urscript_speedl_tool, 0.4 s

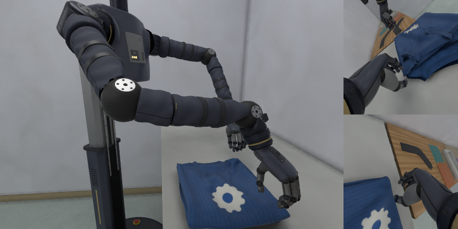R 262 319 418, -10 99 10, 75 14 -65, 35, tips 15 22 124, 21 72 125, 4 71 125, -13 72 121, -27 74 109. L 282 349 785, 1 99 -13, -9 13 99, 32, tips 15 -23 125, 21 -70 125, 4 -70 125, -13 -70 121, -28 -73 109. Base. Camera 447, 0 23 97, 100 2 0

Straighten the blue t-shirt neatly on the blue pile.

speedl(in_tool([-0.007, -0.018, -0.001, -0.04, -0.01, -0.14]), a=5) # right
rq_move(162) # right
set_thumb([0.000, 0.000, 0.000]) # right
set_index([0.000, 0.000, 0.000]) # right
set_middle([0.000, 0.000, 0.000]) # right
set_ring([0.000, 0.000, 0.000]) # right
set_little([0.000, 0.000, 0.000]) # right
speedl(in_tool([0.013, -0.002, -0.007, 0.00, 0.00, 0.00]), a=5) # left
rq_move(170) # left
set_thumb([0.000, 0.000, 0.000]) # left
set_index([0.000, 0.000, 0.000]) # left
set_middle([0.000, 0.000, 0.000]) # left
set_ring([0.000, 0.000, 0.000]) # left
set_little([0.000, 0.000, 0.000]) # left
set_base([0.000, 0.000, 0.000])
